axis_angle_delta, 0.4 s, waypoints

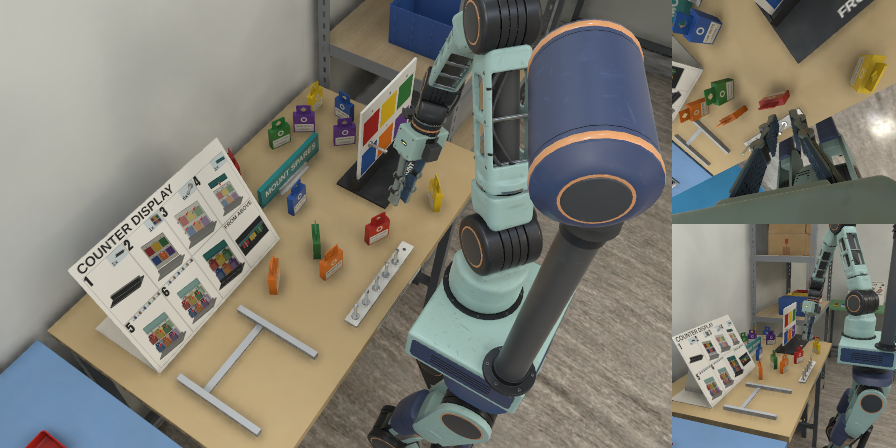R 300 -178 963, 7 28 -96, -41 -87 -28, 22. Base. Camera -75 672 2018, 34 -52 -79, -84 -55 0

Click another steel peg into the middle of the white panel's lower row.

position: -3.3 7.0 -4.5; rotation: -0.05 1.00 -0.04 28.5
base: 0.0 0.0 0.0
